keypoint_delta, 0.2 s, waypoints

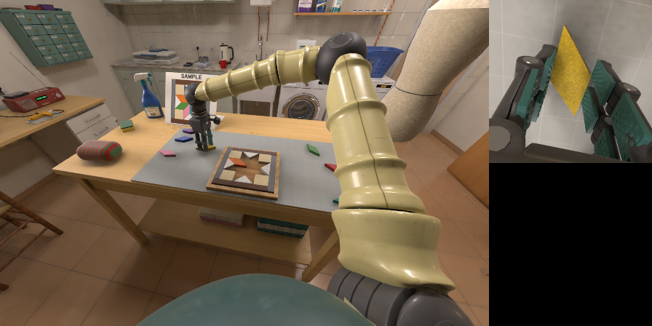R -189 451 649, 0 100 0, -29 0 -96, 38. Base. Head -22 41. Camera 1361, 0 66 75, 100 0 0

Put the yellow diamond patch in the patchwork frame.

R513474494495499497507499504 B500500500
